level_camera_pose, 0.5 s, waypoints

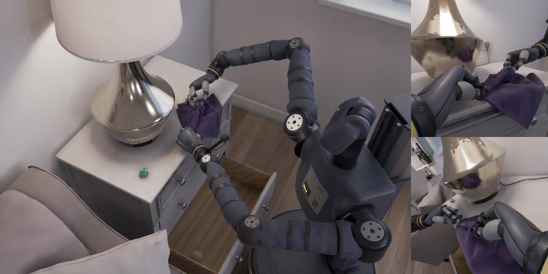R -15 1218 1246, 3 50 -87, -100 0 -3, 0, tips 18 43 123, 26 52 126, 5 45 123, -15 60 121, -33 106 101. L -47 1248 1123, -2 63 78, 75 52 -41, 0, tips 14 -42 126, 25 -48 125, 6 -52 127, -10 -43 56, -22 -42 51. Camera 2007, 1 75 66, 100 -1 0
R496805562503550413400500497000t500500500i500500500m500500500r500500500l500500500 L488812531498563578575552459000t500500500i500500500m500500500r500500500l500500500

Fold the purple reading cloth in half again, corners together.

R496804562503550413400500497000t501529484i492480491m499489493l500501500 Lt506462481i492517491m498522487r499501500l501501500
